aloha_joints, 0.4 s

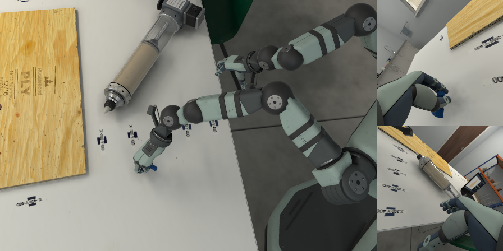R joints 138 -10 62 81 62 -16 2, 523 75 136, 0 0 -100, 100 0 0, 81, tips 13 -10 103, 18 89 104, 3 89 105, -11 90 102. L joints 121 -10 -40 76 -5 -39 74, 588 425 32, 1 0 -100, -16 -99 0, 6, tips 14 -29 104, 19 -45 105, 5 -51 105, -9 -36 47. Torso joints 505. Camera 38 1114 1679, 27 -45 -85, -81 -58 5
[2.113, -0.181, -0.699, 1.325, -0.096, -0.681, 1.298, 0.08, 0.014, -0.029, 0.104, 0.019, -0.045, 0.105, 0.005, -0.051, 0.105, -0.009, -0.036, 0.047, 2.415, -0.177, 1.083, 1.408, 1.083, -0.272, 0.033, 1.00, 0.013, -0.010, 0.103, 0.018, 0.089, 0.104, 0.003, 0.089, 0.105, -0.011, 0.090, 0.102, 0.505]

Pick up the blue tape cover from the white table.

[2.103, -0.196, -0.640, 1.272, 0.008, -0.897, 1.482, 0.00, 0.013, -0.040, 0.101, 0.019, -0.042, 0.104, 0.005, -0.042, 0.102, -0.009, -0.035, 0.048, 2.415, -0.177, 1.084, 1.408, 1.083, -0.272, 0.033, 1.00, 0.013, -0.010, 0.103, 0.018, 0.089, 0.104, 0.003, 0.089, 0.105, -0.011, 0.090, 0.102, 0.505]
